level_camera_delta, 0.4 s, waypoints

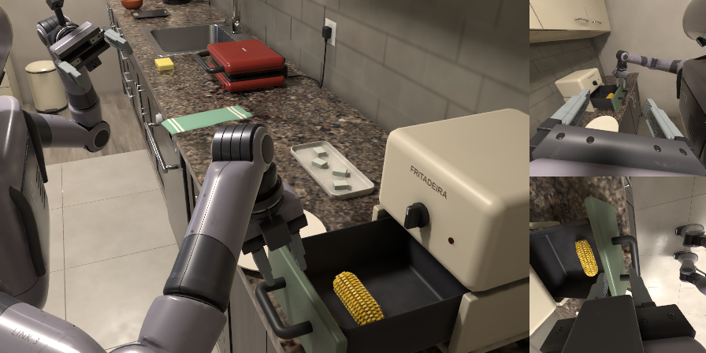R 24 471 537, 25 96 9, -90 27 -33, 40. L -301 276 880, 67 9 -74, -70 41 -58, 94. Camera 652, 0 51 86, 100 0 0

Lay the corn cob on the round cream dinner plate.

R588506539497500511525 L500500500
